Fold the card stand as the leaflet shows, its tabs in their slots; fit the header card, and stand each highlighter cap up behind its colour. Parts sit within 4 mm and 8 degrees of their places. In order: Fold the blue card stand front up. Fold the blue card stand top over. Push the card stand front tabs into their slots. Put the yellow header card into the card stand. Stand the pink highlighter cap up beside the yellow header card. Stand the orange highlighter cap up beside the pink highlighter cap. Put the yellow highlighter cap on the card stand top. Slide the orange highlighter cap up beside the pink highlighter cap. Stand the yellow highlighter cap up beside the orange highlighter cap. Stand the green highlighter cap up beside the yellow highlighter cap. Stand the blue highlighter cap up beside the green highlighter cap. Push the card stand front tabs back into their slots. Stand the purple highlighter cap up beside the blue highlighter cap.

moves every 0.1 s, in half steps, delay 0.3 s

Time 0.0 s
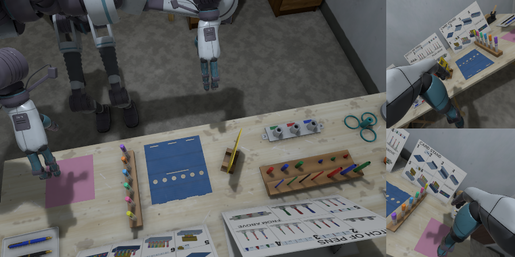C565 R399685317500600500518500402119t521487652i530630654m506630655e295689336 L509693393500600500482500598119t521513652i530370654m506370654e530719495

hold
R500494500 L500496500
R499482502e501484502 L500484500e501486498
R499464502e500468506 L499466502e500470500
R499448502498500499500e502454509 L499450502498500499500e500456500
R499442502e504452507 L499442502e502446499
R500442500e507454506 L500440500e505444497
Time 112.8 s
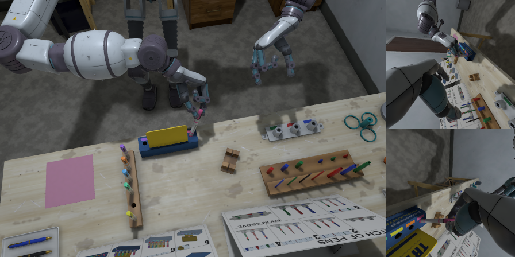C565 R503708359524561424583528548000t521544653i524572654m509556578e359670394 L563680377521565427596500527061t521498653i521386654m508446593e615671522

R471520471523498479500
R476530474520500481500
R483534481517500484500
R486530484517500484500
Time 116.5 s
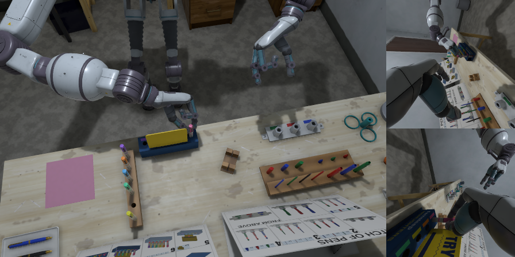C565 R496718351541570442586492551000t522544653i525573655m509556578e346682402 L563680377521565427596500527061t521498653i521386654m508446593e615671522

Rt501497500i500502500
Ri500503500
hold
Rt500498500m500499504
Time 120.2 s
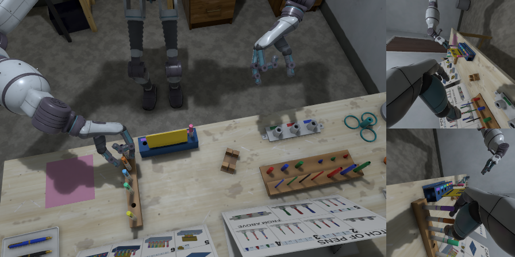C565 R441717322535570438587501550016t521533653i523584655m509555593e320680416 L563680377521565427596500527061t521498653i521386654m508446593e615671522

hold
Rt500504500i501496500
Rt500503500i500496500
Rt500503500i500496500
Rt500504500i500496500
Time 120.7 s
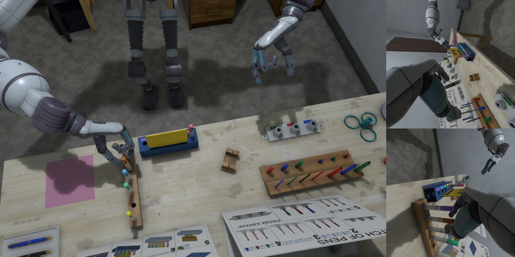C565 R441717322535570438587501550011t522537653i523580655m509555593e320680416 L563680377521565427596500527061t521498653i521386654m508446593e615671522

Ri500496500
Rt499504500i500496500
Rt500499500i500500501
Rt501509497i502491497m500500498
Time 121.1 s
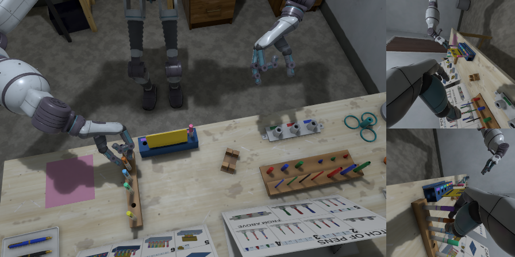C565 R441717322535570438587501550004t522541653i524576655m509555593e320680416 L563680377521565427596500527061t521498653i521386654m508446593e615671522

Rt502519494i503481493m500499496
Rt503526490i505475489
Ri504477490m500500496
Rt503525491i503475490m500500496
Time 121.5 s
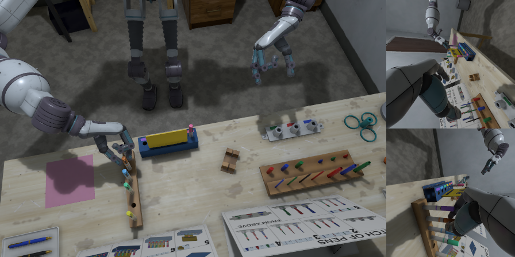C565 R441717322535570438587501550002t522542653i524573655m509555592e320680416 L563680377521565427596500527061t521498653i521386654m508446593e615671522

Rm500500496
Ri504476490m500500496
hold
Rm500500496
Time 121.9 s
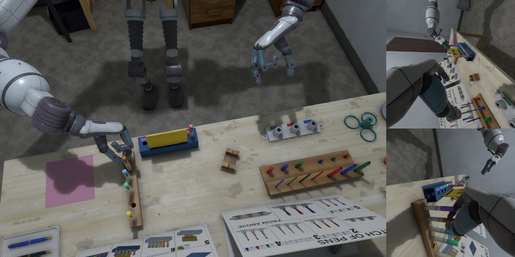C565 R441717322535571438587501550000t522544653i524572654m509554587e320680416 L563680377521565427596500527061t521498653i521386654m508446593e615671522

R500496500
R500480500m500500497
R502460501m500501498
R514440502
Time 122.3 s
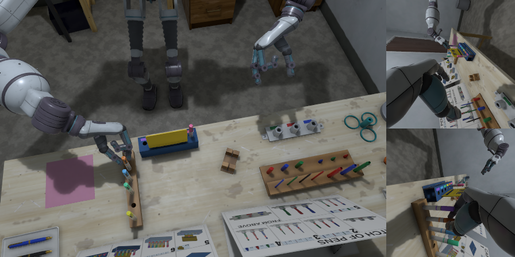C565 R441717322535571438587501550000t521544653i524572655m509554583e320680416 L563680377521565427596500527061t521498653i521386654m508446593e615671522

R528434510e509466484
R537440544e495464495
R535454581498500501500e476466510
R529476616495498503500e459476526
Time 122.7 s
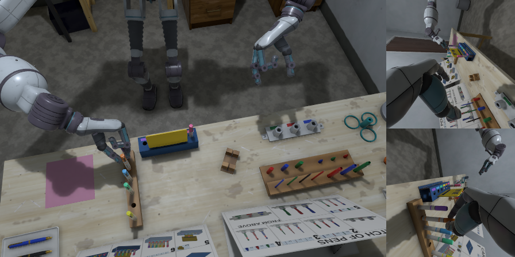C565 R442710322535570438587501550000t521544653i524572654m509555579e320677416 L562680377521565427596500527061t521498653i521386654m508446593e615671522

R532488628493498502500e461482526
R562500611490498505500e496484499
R601504583489498509500e542484462
R633508559488498511500t505525491m500501499
